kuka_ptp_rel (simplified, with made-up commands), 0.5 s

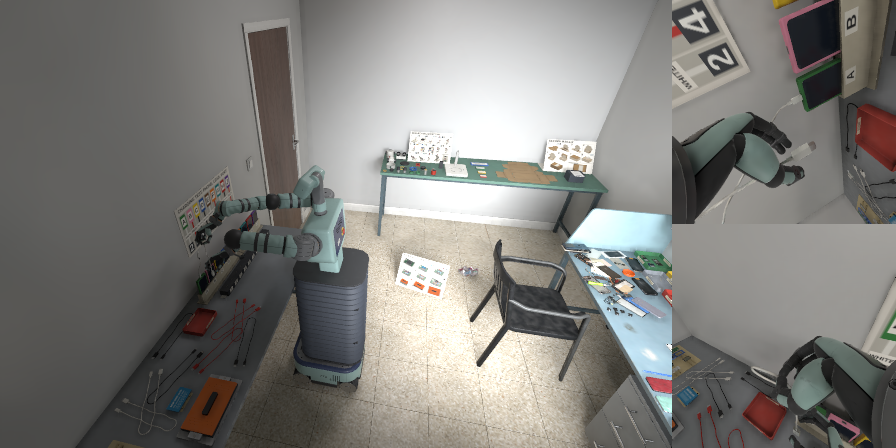R joints 104 0 -49 44 88 -65 90, 539 281 1192, -21 69 -70, 98 19 -11, 0, tips 14 34 90, 16 45 91, 5 38 54. L joints 105 40 -116 98 90 -124 106, 550 256 1008, 1 91 -41, -100 1 0, 28, tips 13 -19 105, 17 -59 105, 4 -59 105. Torso joints 275. Base. Camera -353 1381 2147, 18 -81 -55, -98 -21 -1

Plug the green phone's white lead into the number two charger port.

R: PTP_REL {A1 -0.04, A2 0.08, A3 -0.01, A4 0.14, A5 -0.01, A6 -0.02, A7 0.07}
L: PTP_REL {A1 0.94, A2 -1.37, A3 0.51, A4 -0.68, A5 2.02, A6 -0.98, A7 0.25}
L: GRIP(28.0)
